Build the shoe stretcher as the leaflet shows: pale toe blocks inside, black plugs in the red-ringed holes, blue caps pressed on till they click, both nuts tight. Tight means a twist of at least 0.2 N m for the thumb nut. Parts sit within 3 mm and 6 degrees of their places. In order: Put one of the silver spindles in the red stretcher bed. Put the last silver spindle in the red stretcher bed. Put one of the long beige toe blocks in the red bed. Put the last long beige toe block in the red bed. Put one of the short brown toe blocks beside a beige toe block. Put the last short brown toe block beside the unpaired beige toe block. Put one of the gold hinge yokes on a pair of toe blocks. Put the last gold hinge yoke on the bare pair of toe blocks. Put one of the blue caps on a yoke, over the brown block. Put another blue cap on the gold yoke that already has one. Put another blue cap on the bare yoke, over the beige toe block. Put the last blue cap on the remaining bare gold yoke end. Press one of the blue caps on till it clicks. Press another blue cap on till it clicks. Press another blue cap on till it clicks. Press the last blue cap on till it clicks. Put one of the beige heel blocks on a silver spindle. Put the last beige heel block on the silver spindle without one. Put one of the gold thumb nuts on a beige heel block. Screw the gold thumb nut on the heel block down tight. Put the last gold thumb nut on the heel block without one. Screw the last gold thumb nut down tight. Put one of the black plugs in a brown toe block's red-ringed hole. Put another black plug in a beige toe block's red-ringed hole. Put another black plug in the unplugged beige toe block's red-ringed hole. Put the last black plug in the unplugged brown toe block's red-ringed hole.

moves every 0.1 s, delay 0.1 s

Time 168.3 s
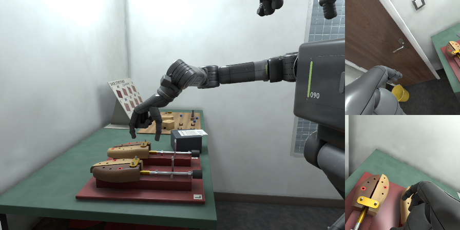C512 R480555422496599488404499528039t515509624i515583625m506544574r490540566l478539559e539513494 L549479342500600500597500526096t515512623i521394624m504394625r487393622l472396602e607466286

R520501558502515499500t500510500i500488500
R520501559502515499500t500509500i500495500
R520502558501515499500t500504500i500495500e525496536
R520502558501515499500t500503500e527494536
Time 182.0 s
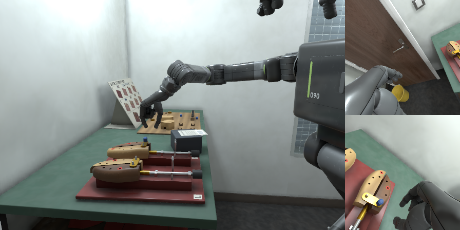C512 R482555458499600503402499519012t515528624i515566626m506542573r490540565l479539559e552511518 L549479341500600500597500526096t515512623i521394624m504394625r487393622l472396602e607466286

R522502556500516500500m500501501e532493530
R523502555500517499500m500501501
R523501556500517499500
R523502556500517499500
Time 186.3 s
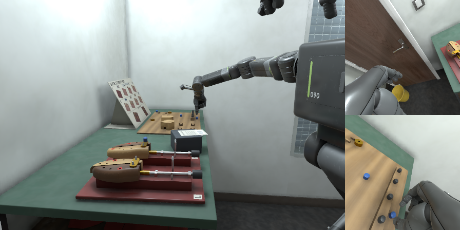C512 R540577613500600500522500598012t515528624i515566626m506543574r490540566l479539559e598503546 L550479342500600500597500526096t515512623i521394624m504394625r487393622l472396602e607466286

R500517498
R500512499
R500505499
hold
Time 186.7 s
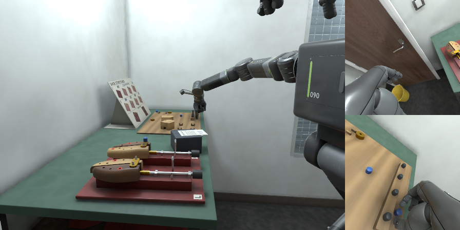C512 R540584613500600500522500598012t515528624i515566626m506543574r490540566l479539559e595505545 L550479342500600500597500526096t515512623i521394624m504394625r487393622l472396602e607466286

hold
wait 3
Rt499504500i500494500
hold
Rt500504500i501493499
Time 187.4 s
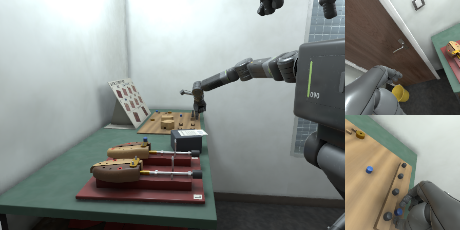C512 R540584613500600500522500598009t515529624i515564626m506543574r490540566l479539559e595506545 L550479342500600500597500526096t515512623i521394624m504394625r487393622l472396602e607466286

Rt500504500i501493500
Rt500504500
Rt500501499i500499499
Rt501505498i501495497m500500498r500501498l500500499
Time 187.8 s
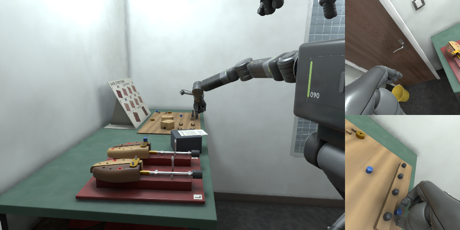C512 R540584613500600500522500598004t515532625i516559627m506544574r490540566l479539559e595506545 L550479342500600500597500526096t515512623i521394624m504394625r487393622l472396602e607466286

Rm500500497r500500497l500500497
R499491499t501507499i501494499m500500497
R499476499m500500497r500500497
R500460499m500500497r500500497l501501498
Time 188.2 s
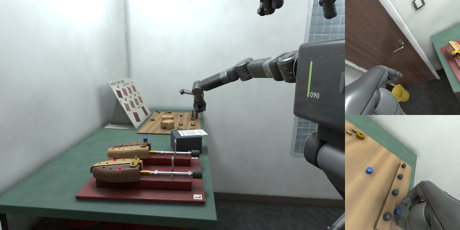C512 R540582613500600500522500598003t515533624i516558626m506544571r490540563l478539557e595505545 L550479342500600500597500526096t515512623i521394624m504394625r487393622l472396602e607466286

R500448497500499500500m500500497l501501498
R497445489500497500500i501493497m500500497r500501497l501501498
R491450477499493500500m500500497l500500498
R486463463499490500500l500500498
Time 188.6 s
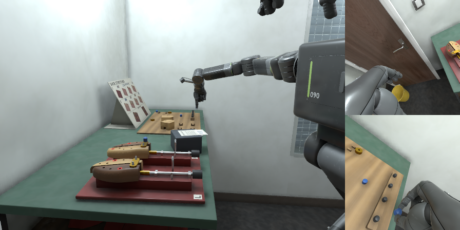C512 R540563610500600500519500598003t515533625i516558625m506544567r491541560l479541554e602501546 L550479342500600500597500526096t515512623i521394624m504394625r487393622l472396602e607466286

R482478452500487500500e517498503
R479490445500485500500t501507498r499501499e514500501
R478496443500484500500
R479499443500484499500
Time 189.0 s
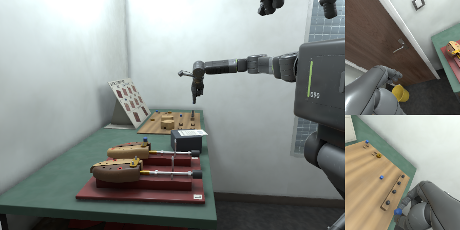C512 R533554592500600500501500600003t515533624i516558625m506544566r490542559l479540553e609499547 L550479342500600500597500526096t515512623i521394624m504394625r487393622l472396602e607466286

R479500443499484499500
R478500443499484500500
R478500444499484500500
R478500442499484500500
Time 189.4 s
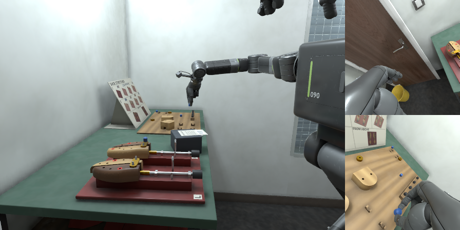C512 R525554570500600500480500598003t515533624i516558625m506544566r490542558l479541553e609498547 L550479342500600500597500526096t515512623i521394624m504394625r487393622l472396602e607466286

R479500442499484500500
R479499443499484500500
R479499444500484500500
R478499443500484500500
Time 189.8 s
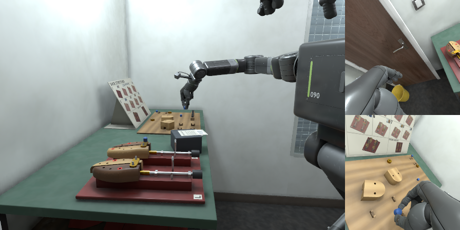C512 R517555548500600500459500591003t515533624i516558625m506544566r490542558l479541553e604499547 L550479342500600500597500526096t515512623i521394624m504394625r487393622l472396602e607466286

R479500444500485500500
R479500444499485500500
R479500444499484500500
R479499443500484500500
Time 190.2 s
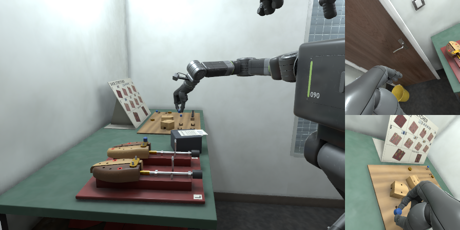C512 R508555526500600500441500581003t515533624i516558625m506544566r490542558l479541553e594503545 L550479342500600500597500526096t515512623i521394624m504394625r487393622l472396602e607466286

R479499443500484500500
R480499444500485500500i500494499e467506487
R479499444499484500500
R479499444499484501500
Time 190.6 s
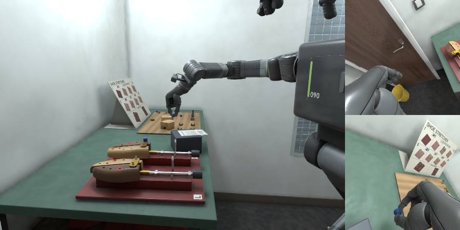C512 R500555503500600500425500566003t515533624i516558626m506544566r490542558l479541553e581506540 L549479342500600500597500526096t515512623i521394624m504394625r487393622l472396602e607466286

R480499444500484500500
R480499444500485500500
R479499444500484500500
R480499445499485501500
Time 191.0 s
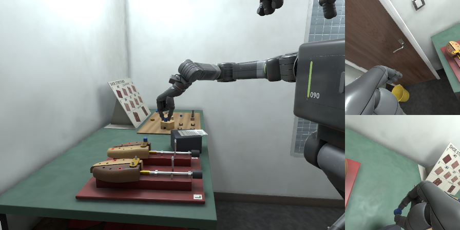C512 R492555481501600500412501548003t515533624i516558626m506544566r490542558l479541553e567509531 L549479342500600500597500526096t515512623i521394624m504394625r487393622l472396602e607466286

R480499444499484501500e469503471
R480499444500484501500e469502468
R480499444500484500500e470501466
R481501445500485500500e472503464
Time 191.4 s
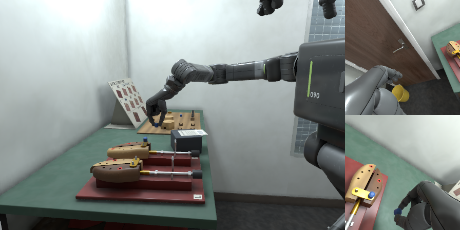C512 R484555459500600500404500528003t515533624i516558626m506544566r490542558l479541553e554511520 L549479342500600500597500526096t515512623i521394624m504394625r487393622l472396602e607466286

R480501446499485501500e475503464
R483505453499487501500e480504468
R488509465499490501500
R494510480500494501500
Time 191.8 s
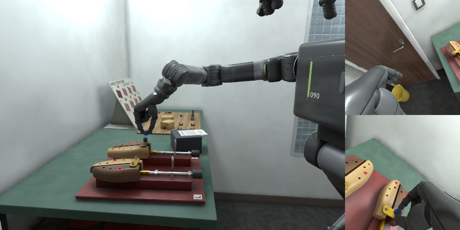C512 R477557439501600499400501509003t515533624i516558626m506544566r490542558l479541553e544512506 L549479341500600500597500526096t515512623i521394624m504394625r487393622l472396602e607466286

R498506493
hold
R501499501
hold
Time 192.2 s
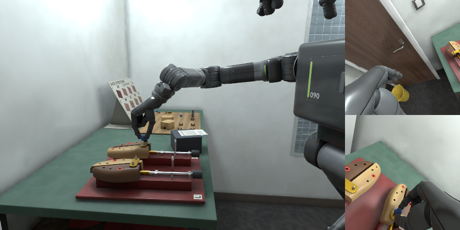C512 R476559435500600500400500505003t515533624i516558626m506544566r490542558l479541553e542514502 L549479342500600500597500526096t515512623i521394624m504394625r487393622l472396602e607466286

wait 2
R502499501
R503499502
hold
R501498502
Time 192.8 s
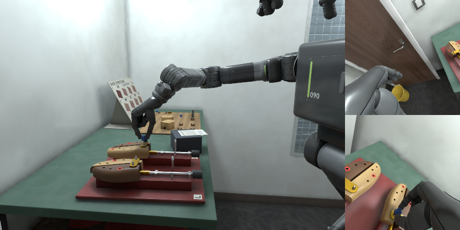C512 R476559435500600500400500505003t515533624i516558626m506544566r490542558l479541553e542514502 L549479341500600500597500526096t515512623i521394624m504394625r487393622l472396602e607466286

hold
Rt499506498i501493497
R501499500
R500500501
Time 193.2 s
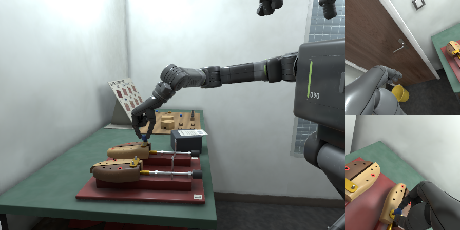C512 R476559436500600500400500506003t515533624i516558626m506544566r490542558l479541553e543514502 L549479342500600500597500526096t515512623i521394624m504394625r487393622l472396602e607466286

R499502502501500500500
R499504502
R500505501t502507499
R501504501
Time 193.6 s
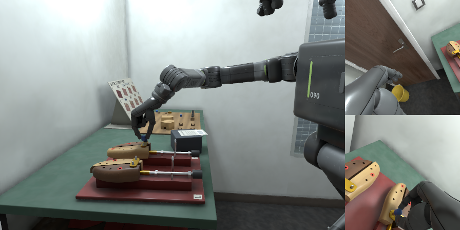C512 R475560436500600500400500506003t514532624i516557625m506544566r490542558l479541553e542514502 L549479342500600500597500526096t515512623i521394624m504394625r487393622l472396602e607466286

R502502501
R502502501
R501502500
R501502500
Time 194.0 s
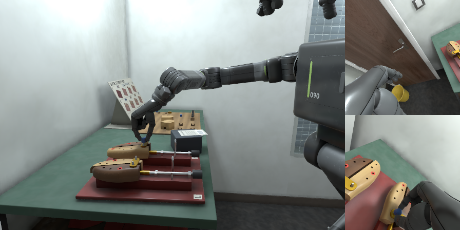C512 R475562436500600500400500506003t515532625i516557625m506544566r490542558l479541553e543515502 L549479342500600500597500526096t515512623i521394624m504394625r487393622l472396602e607466286

R501502500
R501502501
R501502501
R501502501
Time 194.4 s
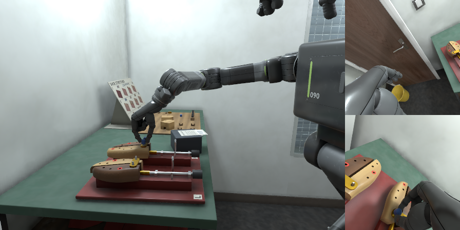C512 R475563436500600500400500506003t515532625i516557625m506544566r490542558l479541553e543515502 L549479342500600500597500526096t515512623i521394624m504394625r487393622l472396602e607466286

R501502500
R501501500
R501500500
hold
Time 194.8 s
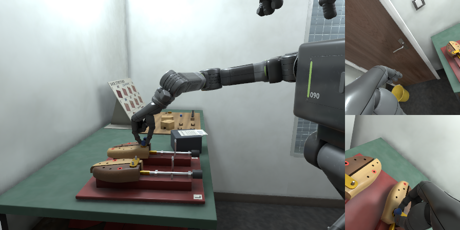C512 R475564436500600500400500506003t515533625i516558625m506544566r490542558l479541553e543516502 L549479342500600500597500526096t515512623i521394624m504394625r487393622l472396602e607466286

hold
Rt500504499i500497499
Rt500501500i500499500
Rt500499500i500501500
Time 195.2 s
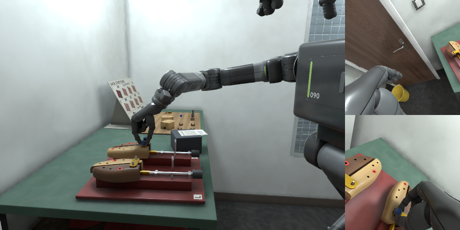C512 R475564436500600500400500506003t515533625i516558625m506544566r490542558l479541553e543516502 L549479342500600500597500526096t515512623i521394624m504394625r487393622l472396602e607466286

Rt500498500i500501500
Rt500497500i500502500
Rt500497500i499503500
Rt500496500i499506500m500500502r500500502l500500502
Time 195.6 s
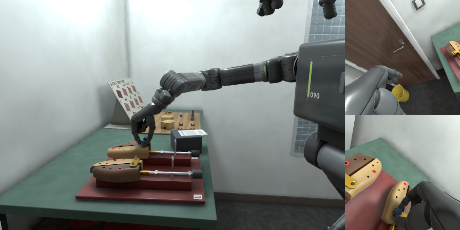C512 R475564436500600500400500506006t514531625i516560625m506544566r490542558l479541553e543516502 L549479342500600500597500526096t515512623i521394624m504394625r487393622l472396602e607466286

Rr500499505
Rm500500502l501498503
Ri500502500m500500502r500499505l501498503
Rt501500500m500500502r500499503l501498503
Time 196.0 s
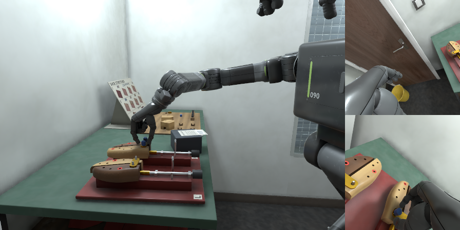C512 R475564436500600500400500506013t514527625i515565625m506544568r490541562l478540555e543516502 L549479342500600500597500526096t515512623i521394624m504394625r487393622l472396602e607466286

Rm500500502r500500502l500500502
R501493500m500500502r500500501
R501482500m500500502l500501501
R501470500m500500502l500500501
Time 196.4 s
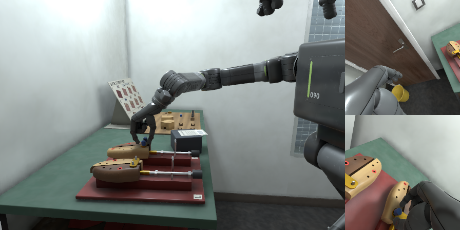C512 R475564436500600500400500506013t515527625i515566625m506544570r490540565l479539558e543516502 L549479342500600500597500526096t515512623i521394624m504394625r487393622l472396602e607466286

R501460501m500500502l500500501
R501458500m500500502e497479499
R501464500m500500502
R501478500m500500502
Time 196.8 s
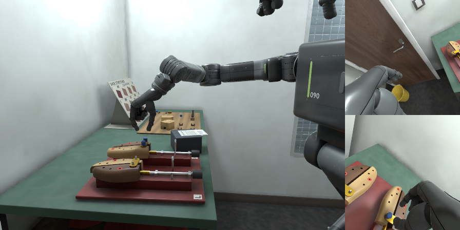C512 R475550436500600500400500506013t515527625i515567625m507543572r490540566l478539559e542510502 L549479342500600500597500526096t515512623i521394624m504394625r487393622l472396602e607466286

R501489501
hold
hold
hold
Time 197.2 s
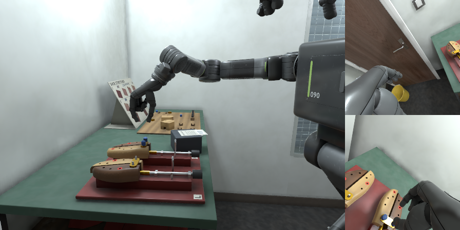C512 R475544436500600500400500506013t515527625i515567625m507543574r490540566l478539559e542507502 L549479342500600500597500526096t515512623i521394624m504394625r487393622l472396602e607466286

B500499500
B500494499
B500487497
B500479494
B500472492
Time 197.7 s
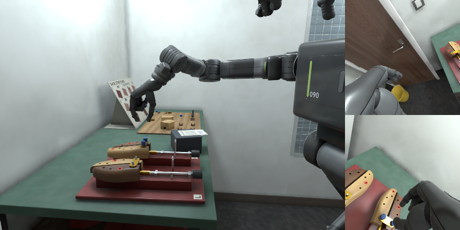C512 R475544438500600501400500506013t515527625i515567625m507543574r490540566l478539559e541507505 L549479343500600501597500525096t515512623i521394624m504394625r487393622l472396602e606466288

R500500504 B500465491
B499459490
B499454488
B499449487
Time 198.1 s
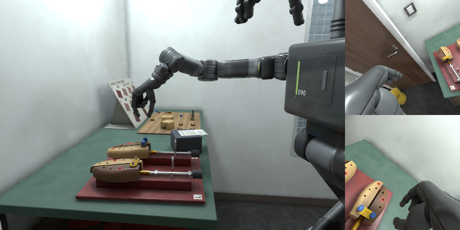C512 R474545457500600501400500509013t515527625i515567625m507543574r490540566l478539559e542507521 L545479360500600500597500523096t515512623i521394624m504394625r487393622l472396602e600466303

B500443485
B499439484
B499436483
B499434483
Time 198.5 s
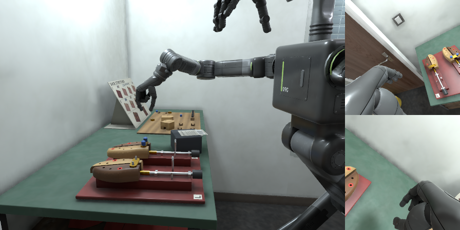C512 R473544487500600501401500513013t515527625i515567625m507543574r490540566l478539559e544507548 L539479387500600501598500518096t515512623i521394624m504394625r487393622l472396602e593466328

B499432483
B499431482
B499431482
B499430482
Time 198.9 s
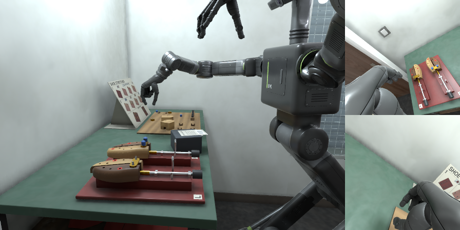C512 R473544524500600500402500518013t515527625i515567625m507543574r490540566l478539559e547507581 L535479421500600500599500513096t515512623i521394624m504394625r487393622l472396602e585466358

B499431482
B499434483
B499437484
B499439484
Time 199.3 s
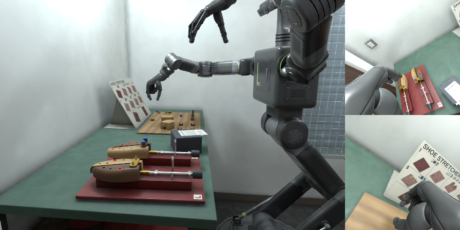C512 R475545561500600500403500523013t515527625i515567625m507543574r490540566l478539559e552507613 L531479455500600500600500508096t515512623i521394624m504394625r487393622l472396602e578466389

B499444485
B499450487
B500455488
B500461490
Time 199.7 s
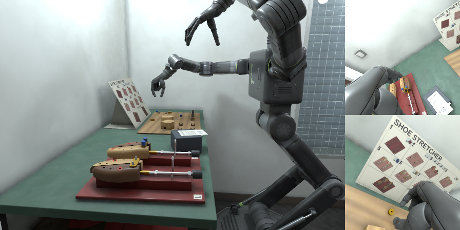C512 R479545592500600500404500527013t515527625i515567625m507543574r490540566l478539559e558507641 L530479483500600500600500504096t515512623i521394624m504394625r487393622l472396602e574466415

B500468492
B499475494
B500481495
B500488497
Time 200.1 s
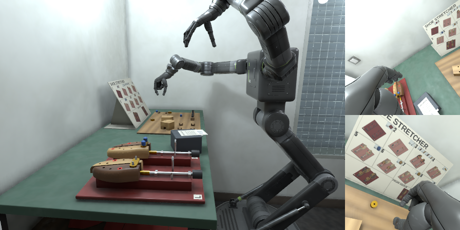C512 R481545610500600500405500530013t515527625i515567625m507543574r490540566l478539559e561507657 L530479500500600500600500501096t515512623i521394624m504394625r487393622l472396602e572466431

hold
hold
hold
hold
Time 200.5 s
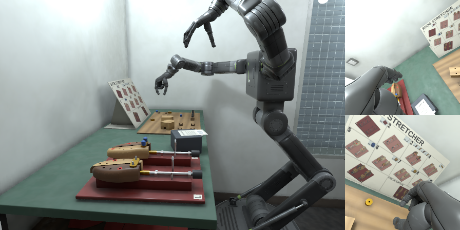C512 R482545613500600500405500530013t515527625i515567625m507543574r490540566l478539559e562507660 L530479503500600500600500501096t515512623i521394624m504394625r487393622l472396602e572466434

hold
hold
R499502514
R495506527500499500500
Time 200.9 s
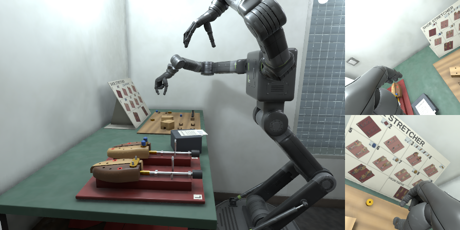C512 R482544613500600500405500530013t515527625i515567625m507543574r490540566l478539559e562507660 L530479503500600500600500501096t515512623i521394624m504394625r487393622l472396602e572466434

R492510542500498500500
R491513549500497500500
R491514553
R490515553499498501500e515503513
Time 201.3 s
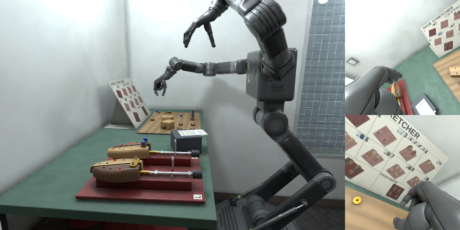C512 R479548627501600501404500528013t515527625i515567625m507543574r490540566l478539559e567509665 L530479503500600500600500501096t515512623i521394624m504394625r487393622l472396602e572466434

R490515554499497501500
R490515553
R491516551500498500500
R491520550500498500500
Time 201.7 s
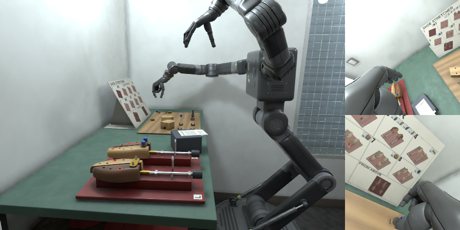C512 R474555648500600499403500525013t515527625i515567625m507543574r490540566l478539559e572511669 L530479503500600500600500501096t515512623i521394624m504394625r487393622l472396602e572466434

R492527545500498501500
R493532537500498501500
R496532524
R498526511
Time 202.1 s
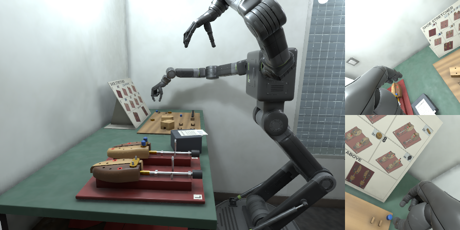C512 R470565666501600499402501522013t515527625i515567625m507543574r490540566l478539559e572515668 L530479503500600500600500501096t515512623i521394624m504394625r487393622l472396602e572466434

R500514502501500501500
hold
R501499500
R501499500
